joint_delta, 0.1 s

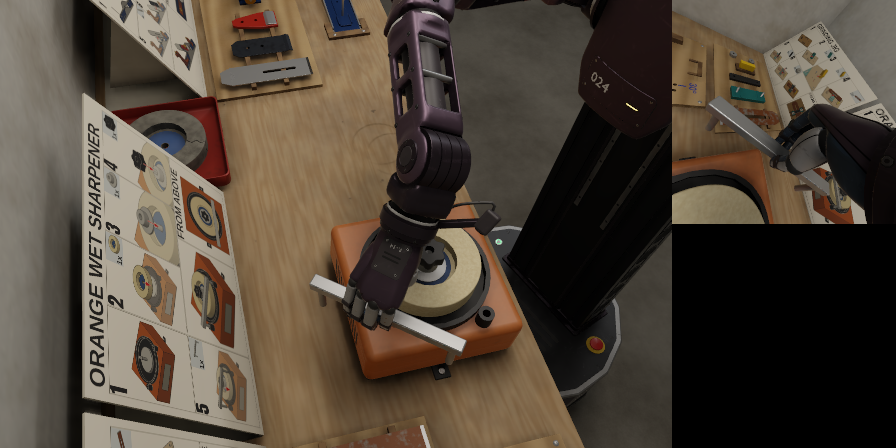R joints 106 7 -111 72 -94 48 -135, 605 95 1020, 0 0 -100, 89 46 0, 13, tips 11 25 105, 18 50 106, 3 51 108, -10 53 102, -23 65 92. Torso joints 657. Base. Camera 841 322 1676, -32 -47 -82, -84 54 2

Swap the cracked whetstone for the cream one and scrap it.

R564509501542522543559487t504527490i499493497m500493497r500500500l500500500 T499 B500500500
